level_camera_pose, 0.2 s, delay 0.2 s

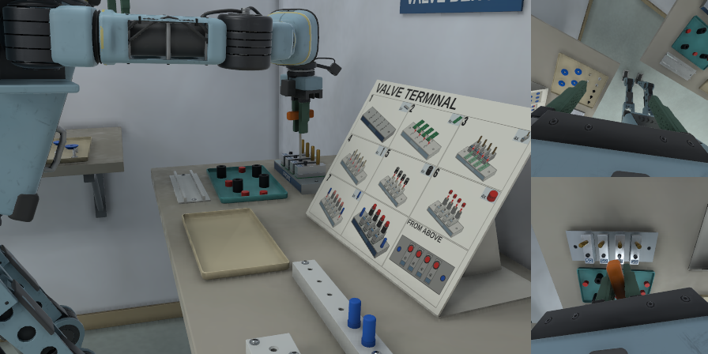R 81 246 1264, 0 100 0, 49 0 -87, 15. L -385 -10 1492, 0 100 0, 50 0 -87, 110. Base. Camera 381, 0 28 96, 100 1 0
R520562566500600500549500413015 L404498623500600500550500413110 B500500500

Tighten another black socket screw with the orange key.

R520562566500600500491500400000
